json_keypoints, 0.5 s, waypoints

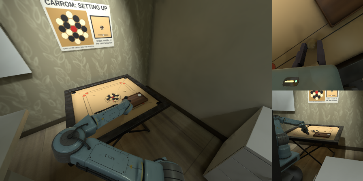R 570 41 545, 59 -10 -80, -17 -99 0, 30. Base. Camera 22 152 1128, 77 -30 -56, -36 -93 0
{"arm": {"points": [499.7, 53.5, 641.5, 574.5, 65.8, 545.3, 566.3, 16.9, 545.4]}, "base": [0.0, 0.0, 0.000]}

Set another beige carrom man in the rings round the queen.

{"arm": {"points": [668.9, 130.6, 644.8, 743.5, 140.2, 548.8, 736.3, 96.6, 548.9]}, "base": [0.0, 0.1, 0.000]}
